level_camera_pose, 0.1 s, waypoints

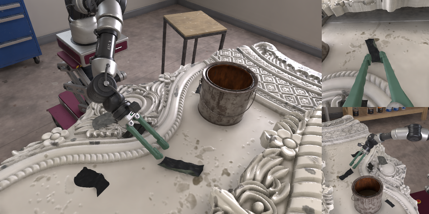R 19 591 449, 69 63 -35, -45 -1 -90, 27. Camera 1370, 2 67 74, 100 -3 0
R505648362569563465455499410027

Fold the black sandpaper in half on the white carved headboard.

R506653361569563464455499411027
